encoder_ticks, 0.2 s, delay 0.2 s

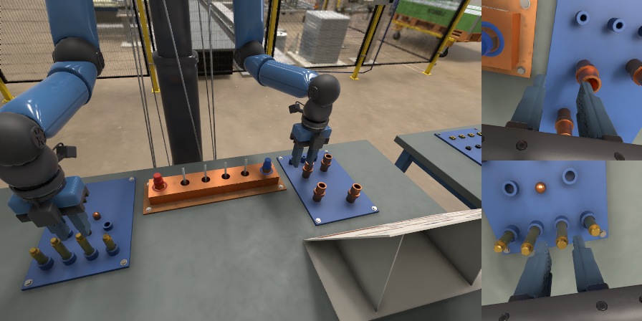R joints 4 22 74 0 -96 -4, 570 -247 104, 0 0 -100, -1 100 0, 28. L joints 17 3 96 0 -99 -17, 438 325 79, 0 -1 -100, -1 100 -1, 38. Torso joints 845. Base. Camera 912 -15 539, -72 22 -65, 25 97 5
2091,2300,2891,2050,952,1998,28,2245,2080,3139,2053,925,1860,38,845,0,0,2048

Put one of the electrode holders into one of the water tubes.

2091,2301,2890,2050,952,1998,28,2300,2087,3133,2048,924,1804,38,845,0,0,2048
